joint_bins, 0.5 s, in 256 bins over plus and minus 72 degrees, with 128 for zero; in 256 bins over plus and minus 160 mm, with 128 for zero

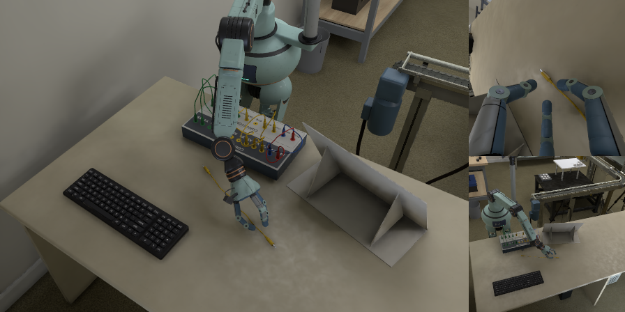R joints -23 76 58 81 32 64, 633 432 47, 25 70 -67, -23 -63 -74, 38, tips 0 -27 147, 23 14 147, -23 14 147. Torso joints 313. Base. Camera 1334 813 1147, -58 -39 -71, -56 83 0

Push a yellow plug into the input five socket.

125 138 110 117 128 143 27 128 134 127 118 123 127 137 123 127 128 128 128 128
